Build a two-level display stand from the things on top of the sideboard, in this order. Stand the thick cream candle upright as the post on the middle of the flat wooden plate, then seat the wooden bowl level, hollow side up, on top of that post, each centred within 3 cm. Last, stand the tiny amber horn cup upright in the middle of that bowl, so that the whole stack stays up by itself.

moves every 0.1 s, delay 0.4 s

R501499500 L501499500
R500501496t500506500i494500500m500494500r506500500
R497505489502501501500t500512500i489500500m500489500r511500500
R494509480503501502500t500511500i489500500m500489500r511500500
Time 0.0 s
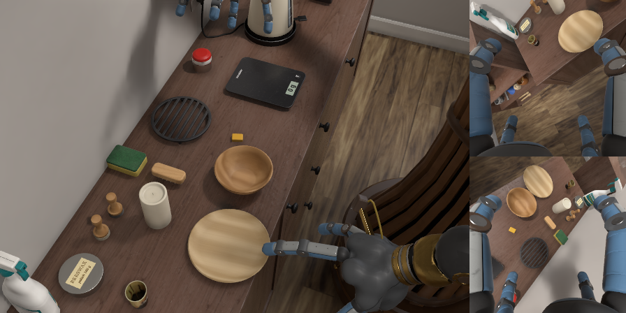C552 R497696511480574436404497527195t500390679i609500679m500609679r391500679e572702618 L537715349436574520531500595195t500610679i610500679m500390679r390500679e663728321

R492512472504501503500t500508500i489500500m500489500r511500500
R490516465505502504500t500505500i489500500m500489500r511500500
R487519460505503504500t500505500i489500500m500489500r511500500e474494479
R487521457505503504500t500506500i489500500m500489500r511500500e472492476
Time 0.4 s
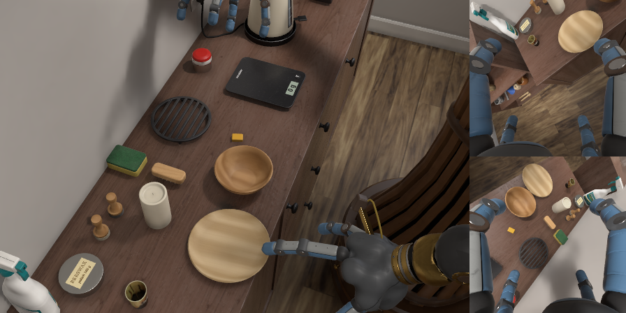C552 R496698508479575437404496527181t500400679i600500679m500600679r400500679e570702617 L537715349436574520531500595195t500610679i610500679m500390679r390500679e663728321

R488521457506502505500t500507500i489500500m500489500r511500500
R488521456506502505500t500508500i489500500m500489500r511500500
R486522456506503505500t500508500i489500500m500489500r511500500
R485522457506503505500t500509500i489500500m500489500r511500500e471495464
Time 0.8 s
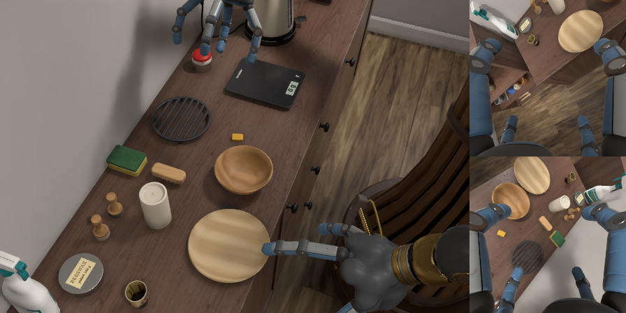C552 R490706492474578443405489529159t500408679i587500679m500587679r413500679e561700610 L537715349436574520530500595195t500610679i610500679m500390679r390500679e663728321

R486522458506503505500t500509500i489500500m500489500r511500500e473494464
R486522458506503505500t500509500i495500500m500495500r505500500e474495461
R487523458506502505500t500509500i496500500m500496500r504500500e476497459
R486523458505502505500t500510500e478498458
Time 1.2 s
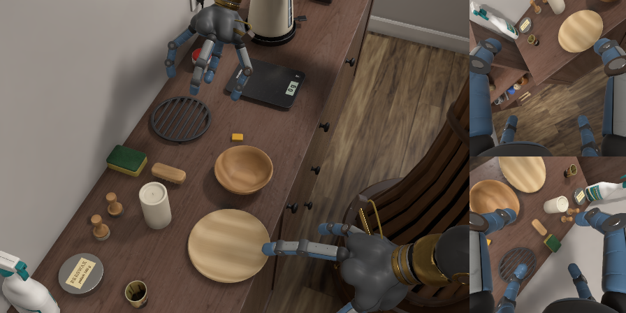C552 R483716473467581452407481531135t500418679i573500679m500573679r427500679e548698597 L537715349436574520531500595195t500610679i610500679m500390679r390500679e663728321

R486524458505503505500t500506499i487500498m500487498r513500498
R486527461506503505500t500501500i499500500m500499500r501500500
R486530465506502505500t500505499i496500499m500496499r504500499
R487531473504502504500t500502500i505500500m500505500r495500500e491507465
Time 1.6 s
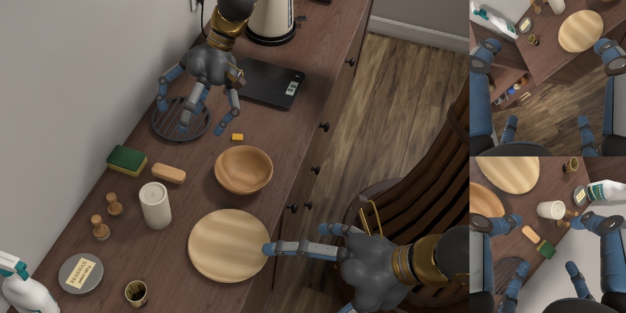C552 R477727455461583461409472532115t500430679i565500679m500565679r435500679e537695581 L537715349436574520531500595195t500610679i610500679m500390679r390500679e663728321

R489530481503502504500e495508475
R492524490502501503500
R495517495
R497510499500501501500
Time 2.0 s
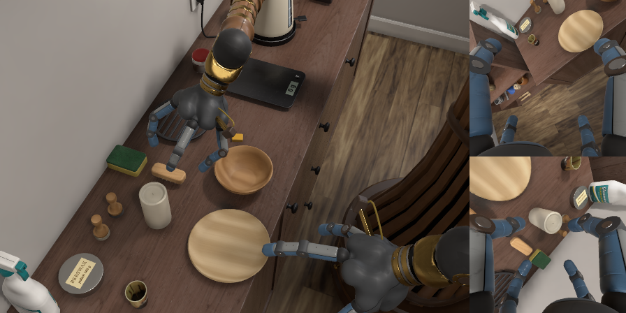C552 R471738440455584468412465532106t500435679i560500679m500560679r440500679e530696562 L537715349436574520530500595195t500610679i610500679m500390679r390500679e663728321

hold
hold
hold
hold
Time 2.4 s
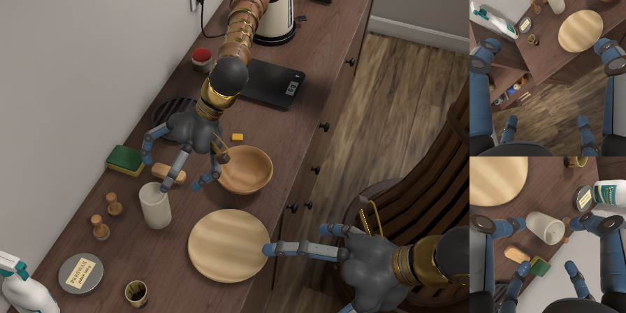C552 R466749434452583472414461532107t500437679i563500678m500563678r437500678e528699554 L537715349436574520531500595195t500610679i610500679m500390679r390500679e663728321

hold
R501499502
hold
R501498502
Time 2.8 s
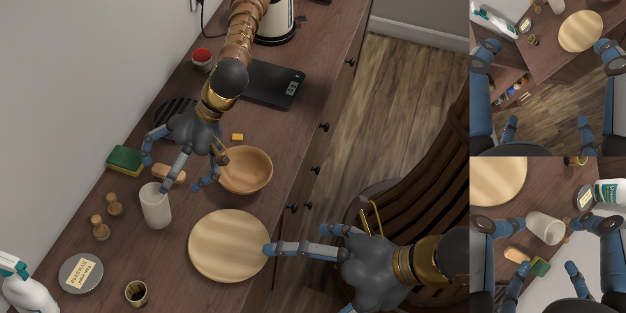C552 R466750434451583473414460533107t500437679i563500678m500563678r437500678e528700554 L538715349436574520531500595195t500610679i610500679m500390679r390500679e663728321

hold
hold
R496506499
R490513497
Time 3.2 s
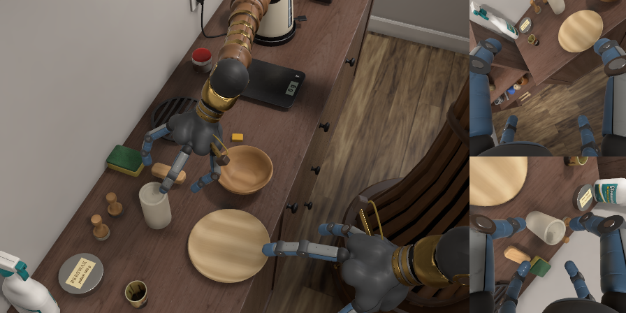C552 R466750434451583473414460533107t500437679i563500678m500563678r437500678e528700554 L537715349436574520531500595195t500610679i610500679m500390679r390500679e663728321

R486521494500499500500e499508487
R484526492e499509484
R483528492e500512483
R484527493e501513484
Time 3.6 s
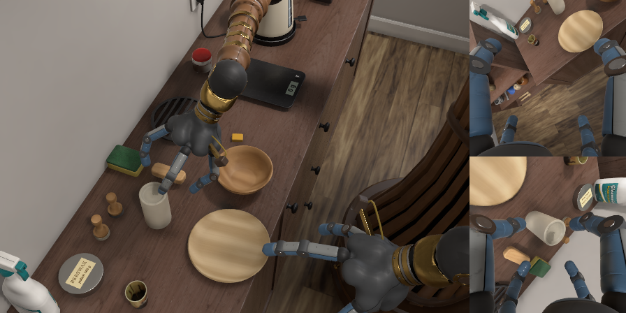C552 R465751434451583473414460533107t500437679i563500678m500563678r437500678e528700553 L538715349436574520531500595195t500610679i610500679m500390679r390500679e663728321

R488520495e501510487
R493513497
R497506498
hold
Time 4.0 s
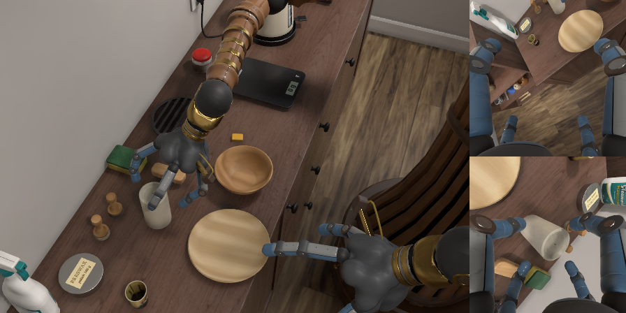C552 R457763430452583473414461532107t500437679i563500678m500563678r437500678e528704548 L537715349436574520531500595195t500610679i610500679m500390679r390500679e663728321

hold
hold
Rt500503500i498500500m500498500r502500500
Rt500505500i495500500m500495500r505500500
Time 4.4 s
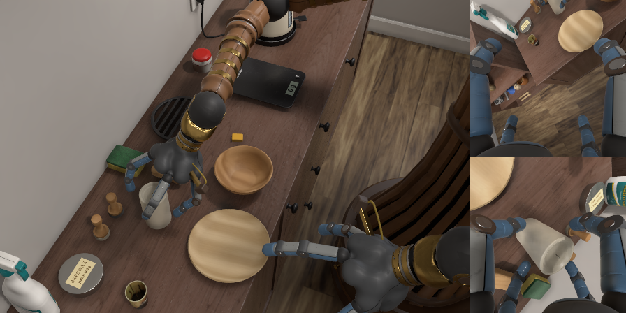C552 R454768428452583472414461532107t500437679i563500678m500563678r437500678e529707544 L537715349436574520531500595195t500610679i610500679m500390679r390500679e663728321

Rt500505500
Rt500505500i496500500m500496500r504500500
Rt500505500i496500500m500496500r504500500
Rt500505500i496500500m500496500r504500500
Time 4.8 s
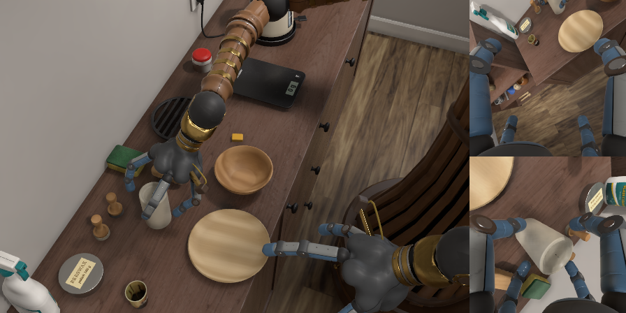C552 R454768428451583472414460532105t500438679i563500678m500563678r437500678e529707544 L537715349436574520531500595195t500610679i610500679m500390679r390500679e663728321

Rt500505500i496500500m500496500r504500500
Rt500505500i496500500m500496500r504500500
Rt500505500i496500500m500496500r504500500
Rt500505500i496500500m500496500r504500500
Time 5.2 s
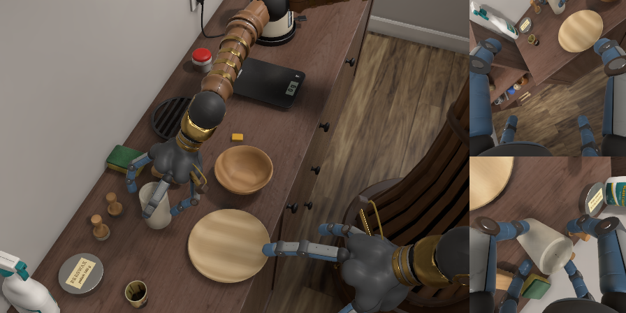C552 R454768428451583472414460532093t500445679i557500678m500557678r443500678e529707544 L537715349436574520531500595195t500610679i610500679m500390679r390500679e663728321

Rt500505500i496500500m500496500r504500500
Rt500499500i496500501m500496501r504500501
Rt500499500i496500501m500496501r504500501
Ri495500500m500495500r504500500
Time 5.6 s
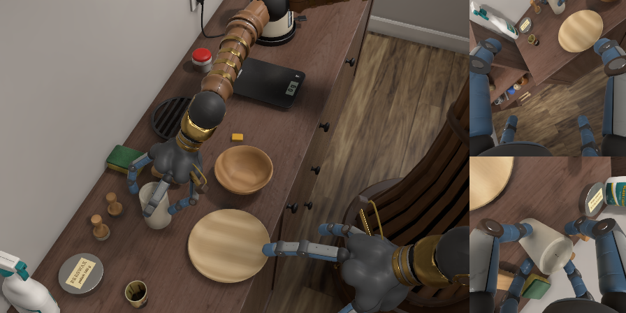C552 R454768428451583472414460532082t500451679i552500678m500552678r448500678e529707544 L537715349436574520531500595195t500610679i610500679m500390679r390500679e663728321

Ri494500500m500494500r506500500
Ri494500500m500494500r506500500
Rt500502499i498500499m500498499r502500499
Rt500506498i493500497m500494497r507500497
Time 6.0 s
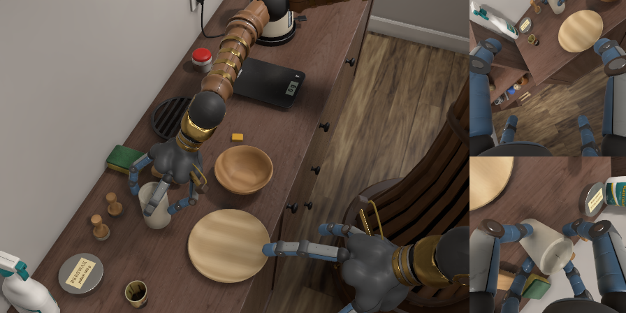C552 R454768428451583472414460532076t500452679i548500679m500548679r452500679e529707544 L537715349436574520531500595195t500610679i610500679m500390679r390500679e663728321

Rt500509498i488500496m500489496r511500496
Rt500509498i487500496m500487496r513500496
hold
R501498501
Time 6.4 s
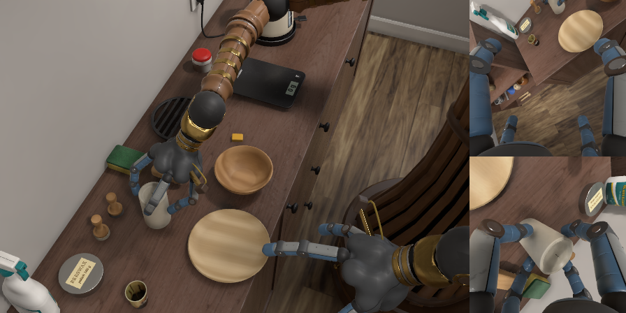C552 R454768428451583472414460532073t500452679i545500680m500545680r454500680e529707544 L537715349436574520531500595195t500610679i610500679m500390679r390500679e663728321

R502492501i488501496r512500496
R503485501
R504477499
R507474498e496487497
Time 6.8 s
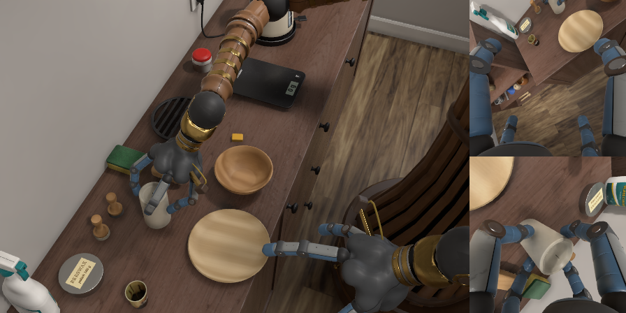C552 R454768428452583472414461532069t500454679i544500679m500543678r456500679e529707544 L537715349436574520531500595195t500610679i610500679m500390679r390500679e663728321

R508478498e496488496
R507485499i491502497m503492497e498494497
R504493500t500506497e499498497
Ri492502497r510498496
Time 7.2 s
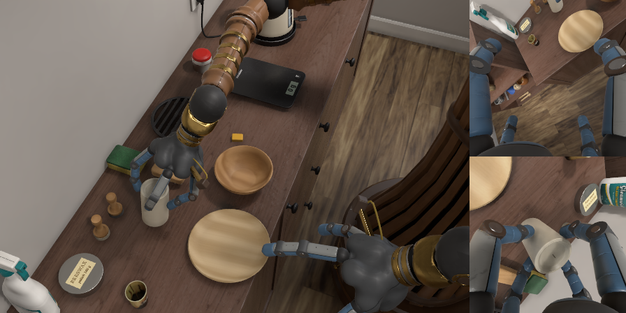C552 R455761427451583472414460532066t500456678i542499678m498541678r457500678e528705545 L537715349436574520531500595195t500610679i610500679m500390679r390500679e663728321

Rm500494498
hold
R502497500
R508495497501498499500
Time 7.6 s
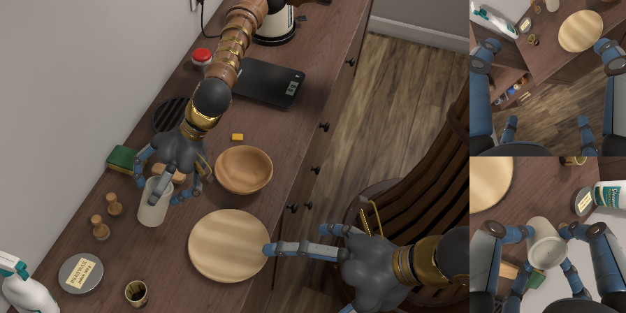C552 R457757427451583472414460532064t500456678i540500678m501539677r457501678e527702545 L537715349436574520531500595195t500610679i610500679m500390679r390500679e663728321

R516492494502497497500
R525490490504496495500
R533489485505495493500t500507498i493500498m499494498r510498497e495487481
R541489480506493492500e495487475
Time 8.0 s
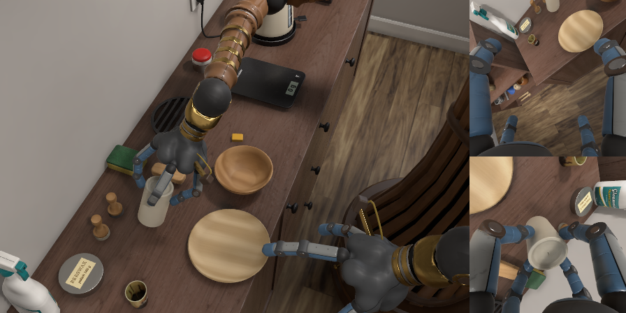C552 R458757426452583472414461532064t500455678i540500678m500540678r457500678e527701544 L537715349436574520531500595195t500610679i610500679m500390679r390500679e663728321

R546492477507493491500e496489470
R547496475507493491500e497491466
R545500476507493492500e499495467
R541503479506494493500e500497470
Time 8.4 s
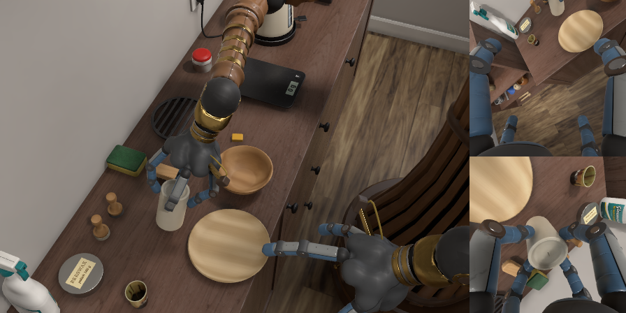C552 R470753421461588475409466523064t500455678i540500678m500540678r457500678e526698540 L537715349436574520531500595195t500610679i610500679m500390679r390500679e663728321

R535504483504496494500i494499498r511497497e501500474
R525503489503497495500e501501480
R517501493
R508500497501499499500
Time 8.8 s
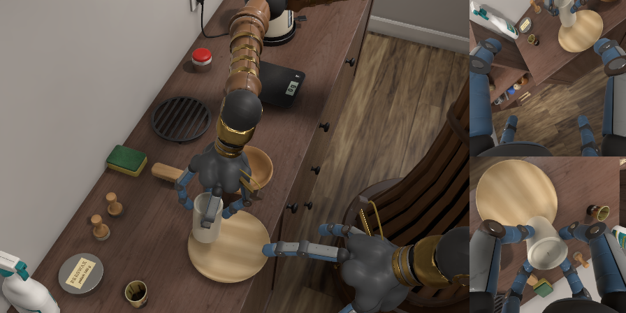C552 R490753410474595481404476510064t500455678i540500678m499540678r457500678e525694528 L537715348436574520531500595195t500610679i610500679m500390679r390500679e663728321

R503498500500499499500
hold
hold
R499505503501501499500
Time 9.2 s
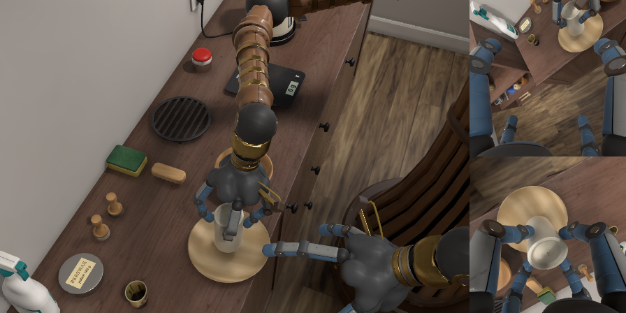C552 R499755405480597483402481506064t500455678i540500678m499539677r457499678e525694521 L537715348436574520531500595195t500610679i610500679m500390679r390500679e663728321

R499511504
R500513503
R500511503500500500500
R500507502t500508497i495499498m500495498r512498495 L501499502
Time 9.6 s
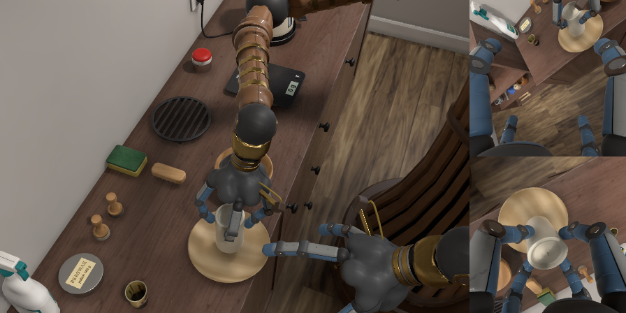C552 R500755405481597484402482505064t500455678i540499678m499539677r457499678e525694520 L537715349436574520531500595195t500610679i610500679m500390679r390500679e663728321

R500504502
R501501501
hold
R501498501
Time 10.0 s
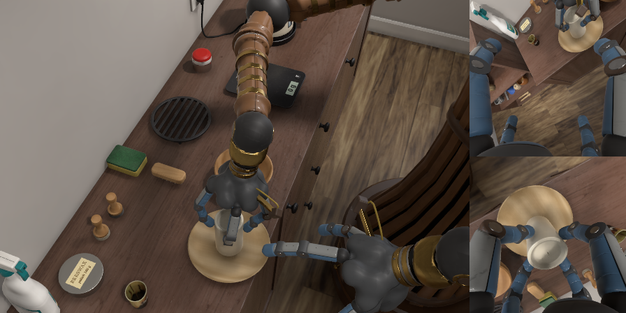C552 R499761406482597485402483506064t500455678i540499678m499539677r457499678e526697520 L537715348436574520531500595195t500610679i610500679m500390679r390500679e663728321

hold
R501499502t500506498i496500499m499497499r509498497
Rt500502499i499500499m500499499r503499499
Rt500499500i501500500m500501500r499500500
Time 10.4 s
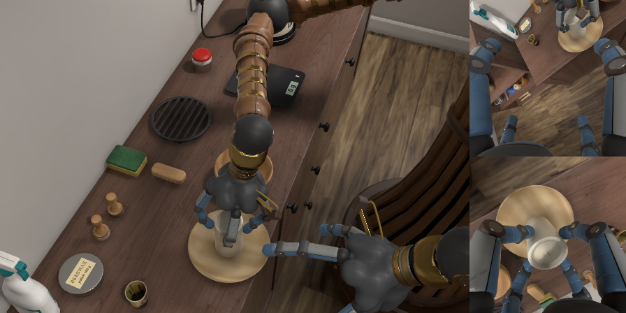C552 R499763406482597485402482506064t500455678i541499678m500539677r458500678e526698520 L537715349436574520531500595195t500610679i610500679m500390679r390500679e663728321

Rt500499500i501500500m500501500r499500500
Rt500498500i502500500m500502500r499500500
Rt500498500i503500500m500502500r498500500
Rt500495500i508500500m500507500r494500500
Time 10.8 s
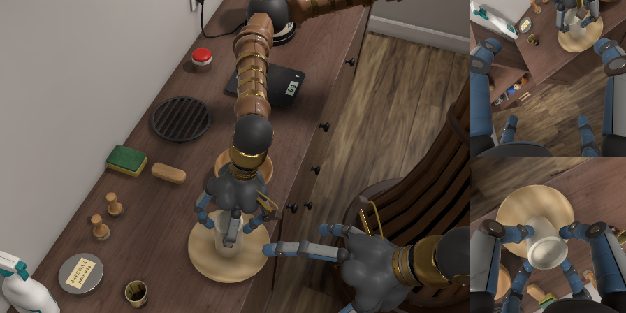C552 R499763406482597485402482506066t500455678i541499678m500540677r457500678e526699520 L537715349436574520531500595195t500610679i610500679m500390679r390500679e663728321

Rt500489501i514500501m500515501r488500500
Rt500489501i514500501m500515501r488500500
Rt500493500r491500500
Rm500506500
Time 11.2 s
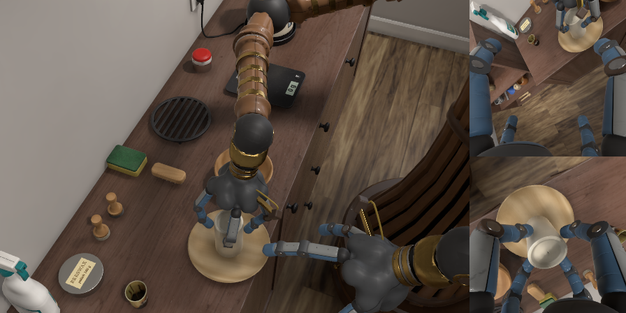C552 R499763406482597485402482506071t500452678i544499678m500542678r454500678e526698520 L538715349436574520531500595195t500610679i610500679m500390679r390500679e663728321

Ri502501500
R501498501
R502491503e499494499
R503481504e498489501
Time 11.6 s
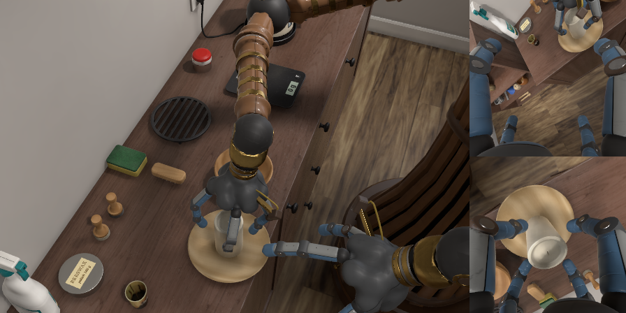C552 R499763406482597485402482506097t500441679i558499679m500558679r441500678e526698520 L537715349436574520531500595195t500610679i610500679m500390679r390500679e663728321

R504470506e497484501
R506462506e497483502
R505460506e497481500
R503463505e497480498
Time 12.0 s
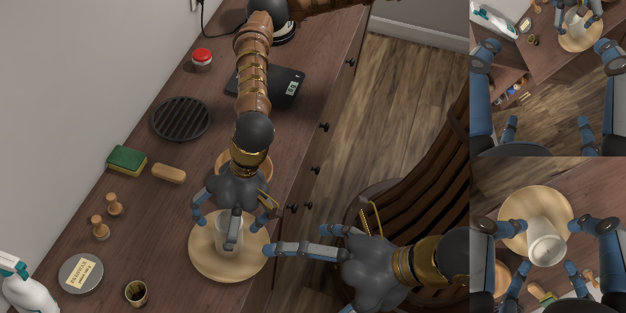C552 R499761406482597485402483506100t500440678i559500679m500560678r440500678e526697521 L537715349436574520531500595195t500610679i610500679m500390679r390500679e663728321

R502472503e499487497
R503481502e500493496
R502490501e500496497
hold
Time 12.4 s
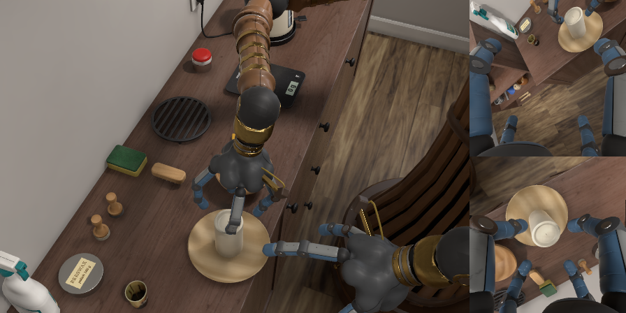C552 R501746408481597484402482506100t500440678i559500679m500560678r440500678e524690523 L538715349436574520531500595195t500610679i610500679m500390679r390500679e663728321

hold
hold
R505501509t500502500i497500500m500498500r502500500
R509504518499500501500t500508500i492500500m500492500r508500500
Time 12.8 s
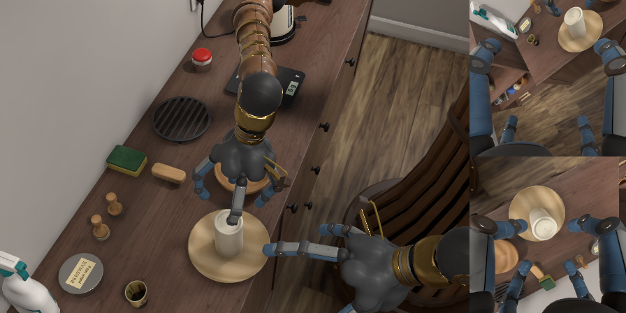C552 R502738409482597485402482506100t500440678i559500679m500560678r440500678e524685522 L538715349436574520531500595195t500610679i610500679m500390679r390500679e663728322

R512507529497499503500t500511500i488500500m500489500r511500500
R515508538496499503500t500511500i488500500m500489500r511500500e502512542
R519509545496499503500t500511500i488500500m500489500r511500500
R522510548496499504500t500510500i495500500m500489500r511500500
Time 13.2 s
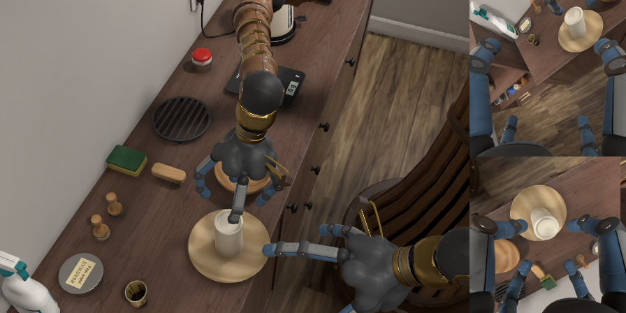C552 R503738410482597485402482506099t500441678i559500679m500560678r441500678e524685524 L537715348436574520531500595195t500610679i610500679m500390679r390500679e663728321

R523510551496499504500t500504500i495500500m500496500r504500500e513517555
R522510552496499503500t500503500i496500500m500496500r504500500e517515557
R521510552496499503500i495500499m500497499r503500499e521515556
R521510551497499503500i498500500m500499500r501500500
